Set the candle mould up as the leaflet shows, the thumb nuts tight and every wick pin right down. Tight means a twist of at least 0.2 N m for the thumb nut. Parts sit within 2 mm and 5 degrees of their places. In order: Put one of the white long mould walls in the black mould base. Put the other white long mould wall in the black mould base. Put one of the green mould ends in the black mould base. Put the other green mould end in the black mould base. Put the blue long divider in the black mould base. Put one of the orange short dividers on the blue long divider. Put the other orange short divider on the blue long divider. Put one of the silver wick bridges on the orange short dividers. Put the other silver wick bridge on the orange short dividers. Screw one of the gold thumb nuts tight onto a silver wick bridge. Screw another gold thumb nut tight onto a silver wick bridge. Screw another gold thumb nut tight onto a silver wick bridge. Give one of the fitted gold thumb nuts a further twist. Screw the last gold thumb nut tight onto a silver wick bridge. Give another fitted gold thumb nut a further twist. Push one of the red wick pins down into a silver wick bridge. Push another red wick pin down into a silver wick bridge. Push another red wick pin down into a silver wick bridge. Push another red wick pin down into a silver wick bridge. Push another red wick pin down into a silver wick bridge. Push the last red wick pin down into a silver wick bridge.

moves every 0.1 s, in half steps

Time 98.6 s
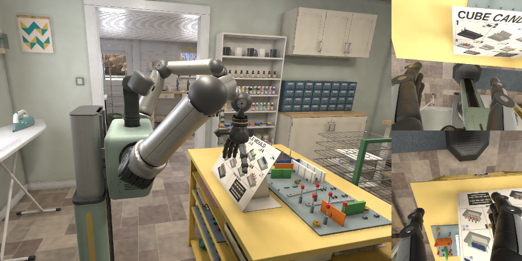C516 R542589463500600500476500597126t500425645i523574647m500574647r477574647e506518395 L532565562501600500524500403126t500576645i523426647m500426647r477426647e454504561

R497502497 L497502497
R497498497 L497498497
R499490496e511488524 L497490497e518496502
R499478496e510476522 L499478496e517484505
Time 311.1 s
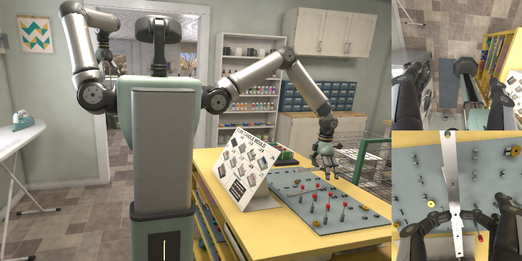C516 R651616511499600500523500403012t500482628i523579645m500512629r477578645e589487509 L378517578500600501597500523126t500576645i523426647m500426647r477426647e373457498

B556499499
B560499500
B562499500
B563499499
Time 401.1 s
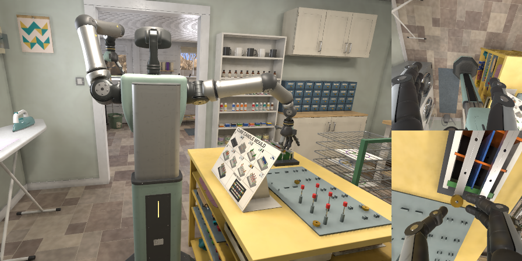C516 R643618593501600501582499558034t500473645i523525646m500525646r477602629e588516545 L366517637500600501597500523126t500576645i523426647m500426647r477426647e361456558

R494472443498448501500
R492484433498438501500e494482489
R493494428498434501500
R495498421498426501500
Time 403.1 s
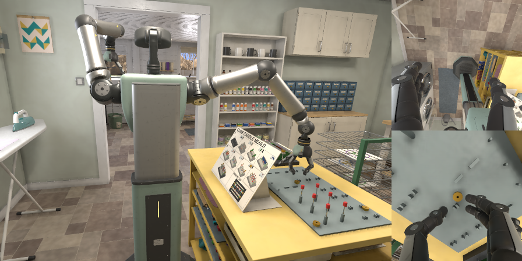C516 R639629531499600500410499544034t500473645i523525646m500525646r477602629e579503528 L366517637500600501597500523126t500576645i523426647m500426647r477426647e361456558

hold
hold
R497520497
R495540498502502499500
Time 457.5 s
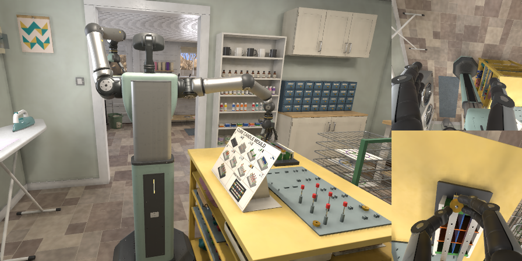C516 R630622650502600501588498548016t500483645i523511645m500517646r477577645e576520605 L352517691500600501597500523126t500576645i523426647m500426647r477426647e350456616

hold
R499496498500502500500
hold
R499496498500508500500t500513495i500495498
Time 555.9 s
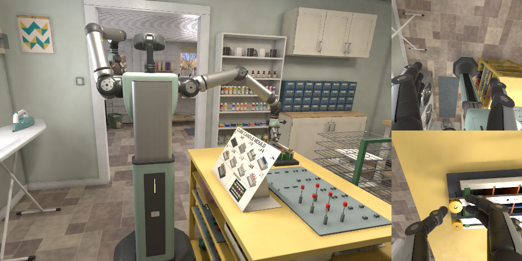C516 R641621653498600499533500406034t500473645i523525647m500525646r477602629e571509638 L353517692500600501597500523126t500576645i523426647m500426647r477426647e349456616

R500498494503434501500
hold
R497496497500498500500
hold
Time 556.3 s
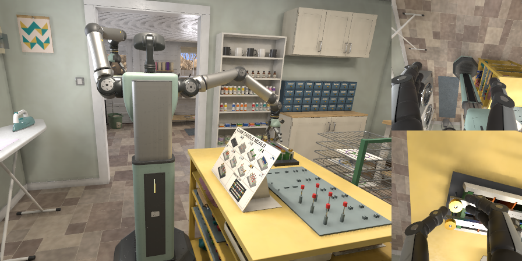C516 R641621653498600499551500414034t500473645i523525647m500525646r477602629e570510640 L353517692500600501597500523126t500576645i523426647m500426647r477426647e349456616

R499498498
hold
Rt500502500i500498500m500499500
Rt500505500i500495500m500495500
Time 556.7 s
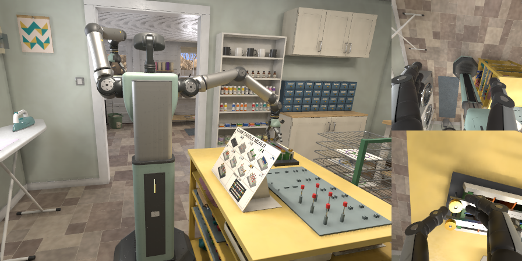C516 R641621653498600499550500414033t500474645i523524647m500525646r477602629e570510640 L353517692500600501597500523126t500576645i523426647m500426647r477426647e349456616

Rt500508500i500492500m500492500
R497496497t500511500i500490500m500489500
Rt500503499i500498499m500498499r500500501
Rt500505498i500498499m500498499r500496504
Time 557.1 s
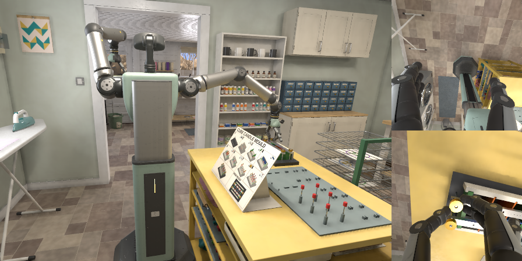C516 R641621653498600499550500414022t500479645i523516646m500519647r477603629e570510640 L353518692500600501597500523126t500576645i523426647m500426647r477426647e349456616

Rt500507496i500497498m500496497r500494505
Rr500492506
R501496497500508500500t500509497i500494498m500493498r500493506
R500496500499550498500t500509497m500493498r500493505
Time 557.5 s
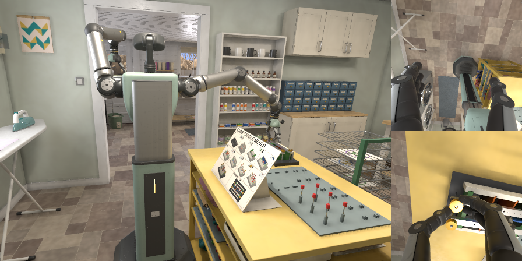C516 R640621654498600499544500410019t500481644i523513644m500518646r477595636e570510640 L353518692500600501597500523126t500576645i523426647m500426647r477426647e349456616

R499496503499594498500r500493504
R499496504499612498500r500493504
R502496506499618498500r500493504
R504496505497620499500r500493504
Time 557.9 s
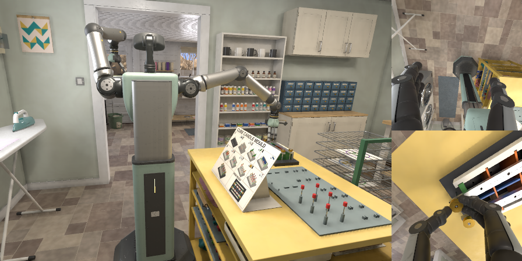C516 R640621655498600500465499406018t500481644i523512644m500517646r477586641e571509636 L353517692500600501597500523126t500576645i523426647m500426647r477426647e349456616

R505496502497620499500r500493504
R507496502497622497500r500494503
R508498499497620497500
R508498497499618498500i500497499m500493498r500497501
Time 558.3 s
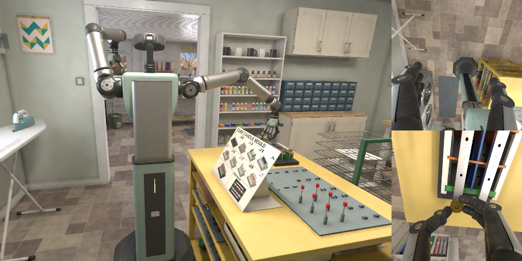C516 R642621656498600499405498468018t500482644i523512644m500518646r477580644e573512632 L353518693500600501597500523126t500576645i523426647m500426647r477426647e349456616

R508498497499620498500
R507498495497618499500
R507498495497618499500t500507498m500491497e509540495
R506496494499618498500
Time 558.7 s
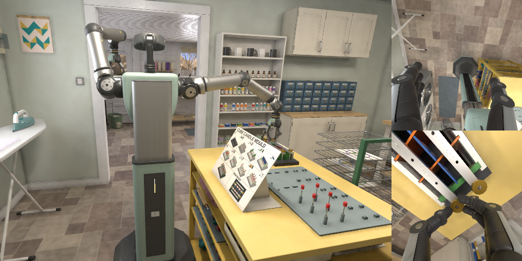C516 R643621656498600499415498553017t500483644i523512644m500518646r477578645e575518630 L353518692500600501597500523126t500576645i523426647m500426647r477426647e349456616

R504496492499616498500
R504498492499618498500
R503498490499616498500
R501496491499616498500
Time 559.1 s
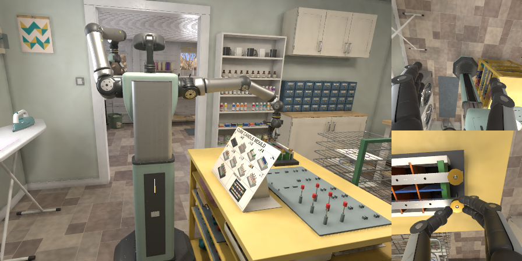C516 R644621655498600500487500599017t500483644i523512644m500518646r477578645e576524628 L353517692500600501597500523126t500576645i523426647m500426647r477426647e349456616

R501498491499618498500
R499498492499618498500
R497496491499616498500
R495496493499616496500
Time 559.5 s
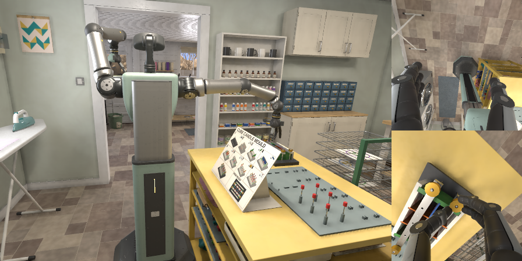C516 R644621653498600500568501573017t500482644i523511644m500517646r477578645e576528627 L353517692500600501597500523126t500576645i523426647m500426647r477426647e350456616

R495496493499616496500
R494496494501620496500t500508497m500494498
R492496496501610497500
R495496498501568497500
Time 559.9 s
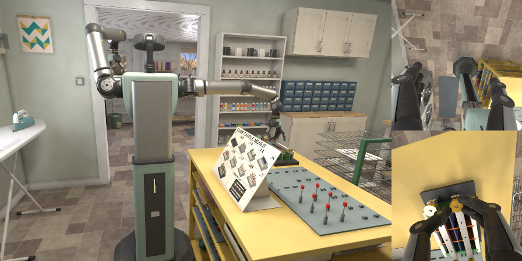C516 R642621652499600499600501500017t500482644i523511644m500517646r477578645e577530624 L353517692500600501597500523126t500576645i523426647m500426647r477426647e350456616

R499498498499524498500
hold
hold
R501496497502496499500t500506498m500495499
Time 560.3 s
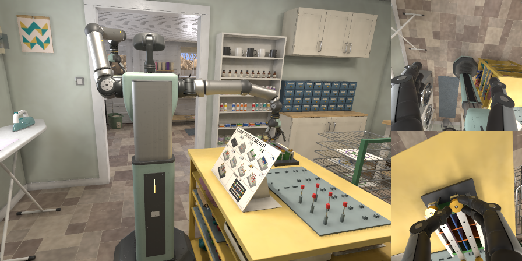C516 R642621652499600499600501496017t500482644i523511644m500517646r477578645e577530624 L353518693500600501597500523126t500576645i523426647m500426647r477426647e350456616

Rt500502500i500499500m500498500
R501498497502494499500t500499500i500501500m500501500
R501498497500486500500
R504496499500448500500t500499500i500501500
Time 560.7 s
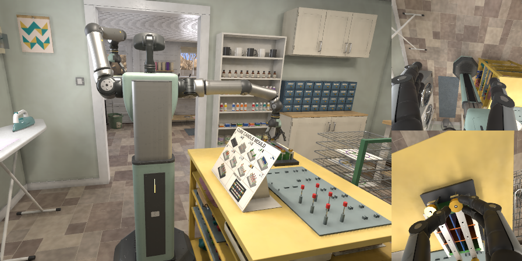C516 R642621652499600499600501506020t500480645i523512644m500518646r477578645e577530624 L353517692500600501597500523126t500576645i523426647m500426647r477426647e350456616

R506496500500408500500i500502500m500502500
R506496500503390501500t500498500i500503500m500504500
R505498502503388501500t500495499i500509501m500506500r500508496
R503498503501388502500i500511501r500514492
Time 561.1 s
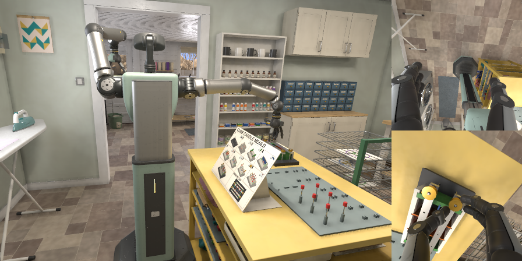C516 R644621653499600500565500576027t500477645i523517645m500522646r477581643e577527626 L353517692500600501597500523126t500576645i523426647m500426647r477426647e350456616

R501498504501384502500t500496500i500509502m500504501r500514492e497482516
R499498504503386501500r500513491
R499496503503386501500r500510493
R498496505503386501500r500508494
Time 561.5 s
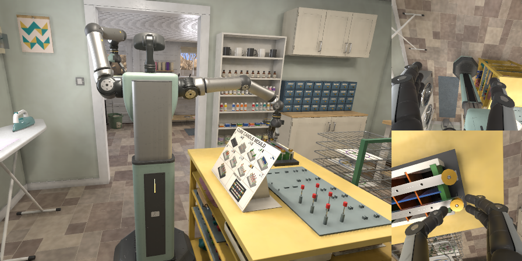C516 R645620655498600501485499599033t500474645i523524647m500525647r477597634e576523628 L353518692500600501597500523126t500576645i523426647m500426647r477426647e349456616

R496498506503388501500
R495498504500388500500r500504497
R492498503500388500500r500503497
R491498503503386501500r500503498
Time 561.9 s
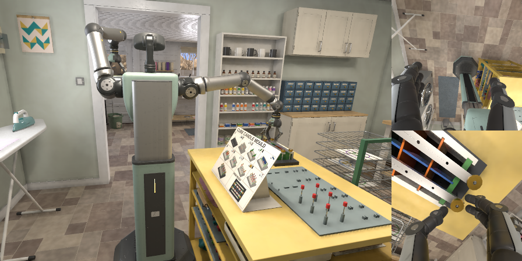C516 R643621656497600499416498554033t500474645i523524647m500525647r477601630e575518630 L353517692500600501597500523126t500576645i523426647m500426647r477426647e349456616

R492496501503386501500
R491496499503386501500
R490496497503386501500
R492498495503386501500
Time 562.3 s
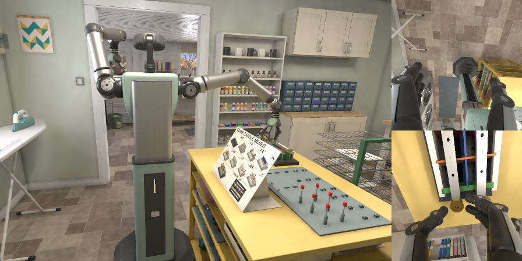C516 R642620656497600499404497472033t500474645i523524647m500525647r477603629e573513632 L353517692500600501597500523126t500576645i523426647m500426647r477426647e349456616

R491498493503386501500
R493498492503388501500
R493498492502388499500
R495498491502386499500
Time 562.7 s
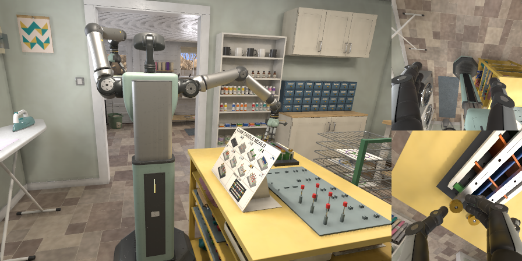C516 R641621655498600498458497409033t500474645i523524647m500525647r477603629e571510636 L353517692500600501597500523126t500576645i523426647m500426647r477426647e349456616

R497498491501396502500
R497498492501434502500
R498498494502476499500
hold
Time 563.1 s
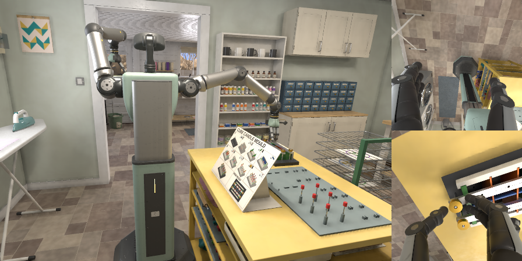C516 R641621654499600498497498400033t500474645i523524647m500525647r477603629e570509639 L353517692500600501597500523126t500576645i523426647m500426647r477426647e349456616

hold
R499498498t500502500i500498500m500498500
Rt500505500i500495500m500494500
Rt500508500i500491500m500491500
Rt500510500i500493500m500495500
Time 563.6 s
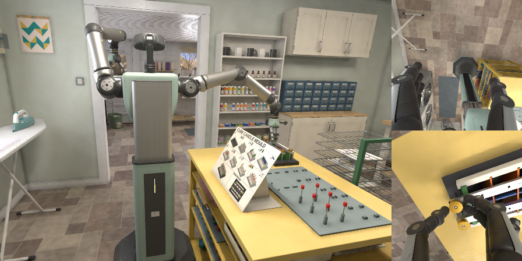C516 R641621654499600498497498400025t500477645i523521647m500520647r477603629e571509638 L353517692500600501597500523126t500576645i523426647m500426647r477426647e349456616

Rt500505500i500495500m500494500
Rt500501500i500499500m500499500
Rt500504498i500498499m500495498r500499501
R499498496500508500500t500508497i500495498m500492497r500496504
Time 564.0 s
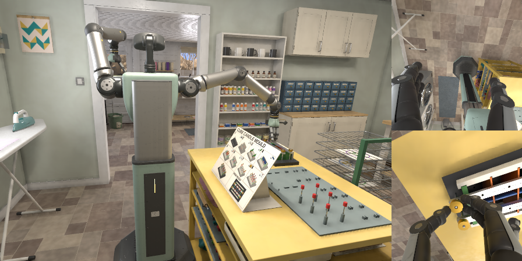C516 R641621654499600498497498400020t500480645i523516647m500518647r477603629e571509638 L353518692500600501597500523126t500576645i523426647m500426647r477426647e349456616

R500498500498548501500t500511495i500493497m500491496r500492507
R501498504498590501500t500510496m500492497
R503498503499610498500t500511496m500491497r500493505
R503498503499614498500t500510497m500490497r500493505
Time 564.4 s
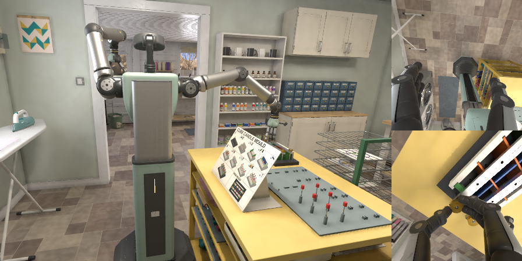C516 R641621656497600498444497417018t500482644i523511644m500517646r477595636e572510636 L353518692500600501597500523126t500576645i523426647m500426647r477426647e349456616

R505498502497614499500t500509497
R504498501497614499500r500493504
R506498500499614498500r500494504
R506498498499616498500
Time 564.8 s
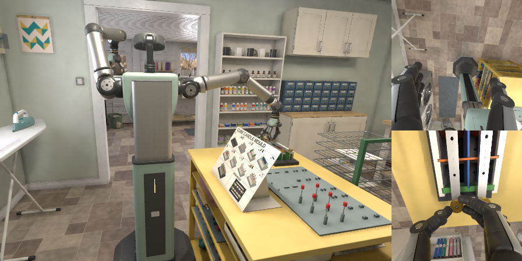C516 R642621656497600499401497488017t500482644i523511644m500517647r477587641e573514632 L353517692500600501597500523126t500576645i523426647m500426647r477426647e349456616

R507498495499614498500r500495503
R507498495497612499500i500497499r500497501
R506498494497616499500
R506498494499614498500m500489496r500498501
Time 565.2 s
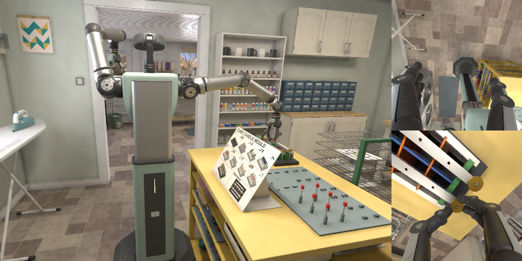C516 R644621656497600500426497567017t500483644i523512645m500518647r477583643e575519630 L353517692500600501597500523126t500576645i523426647m500426647r477426647e349456616

R504498492499614498500r500496502
R503498490499614498500
R501498491499612498500
R501496491499612496500
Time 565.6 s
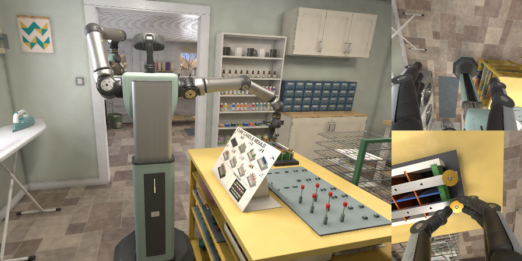C516 R644621654498600501502499600017t500483644i523511644m500517646r477579645e576524627 L353517692500600501597500523126t500576645i523426647m500426647r477426647e349456616

R499496492499616496500
R497496491499614498500
R495496493499612498500
R495498493499612498500
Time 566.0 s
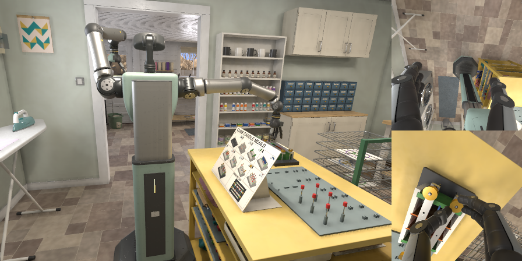C516 R643621653499600500577500563017t500482644i523511644m500516646r477579645e577526624 L353517692500600501597500523126t500576645i523426647m500426647r477426647e349456616

R494496494499614498500
R492496496499608498500
R495498498499566498500
R499496496499524498500
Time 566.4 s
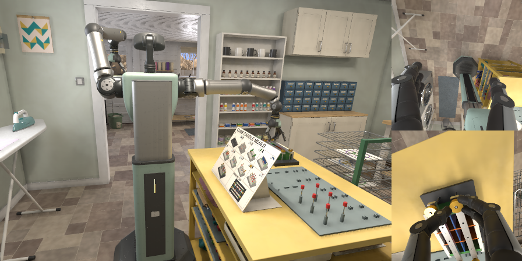C516 R642621653500600499600500498017t500482644i523511644m500516646r477579645e577529623 L353517692500600501597500523126t500576645i523426647m500426647r477426647e349456616

hold
hold
R499498498502496499500t500507498i500499500m500493498r500499500
Rt500503499m500498499
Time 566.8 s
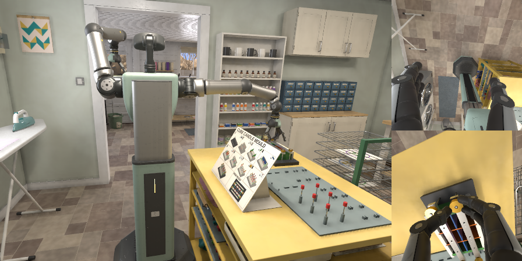C516 R642621653500600499600500497017t500482644i523511644m500516646r477579645e577529622 L353518692500600501597500523126t500576645i523426647m500426647r477426647e349456616

R499496496500496500500t500499500i500501500m500501500r500501500
R501496497500488500500r500501500
R503498497500450500500t500499500i500501500m500501500
R506496498500410500500t500499500i500502500
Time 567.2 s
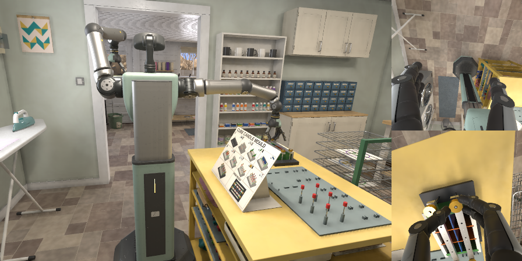C516 R643621653500600499599500513021t500479645i523512644m500518646r477579645e577528623 L353517692500600501597500523126t500576645i523426647m500426647r477426647e349456616

R506496498501390502500t500498500i500503500m500503500
R505496502503388501500t500494500i500510501m500507500r500507496
R503498503503386501500i500512501r500513492
R501498504501390502500t500496500i500511502r500517489
